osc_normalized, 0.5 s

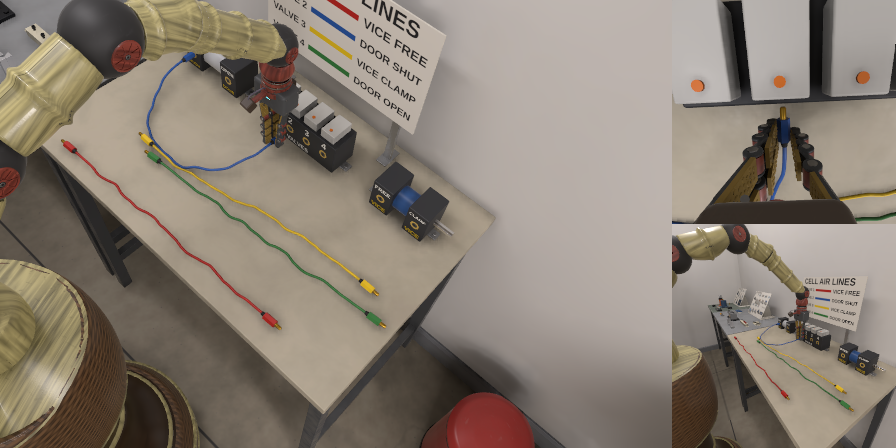R 686 -288 56, -1 0 -100, -43 -90 0, 15. Base. Camera -144 -573 1115, 52 6 -85, 28 -95 10

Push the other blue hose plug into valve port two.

[0.010, -0.003, 0.001, 0.004, 0.008, 0.004, 0.99, 0.000, 0.000, 0.000]
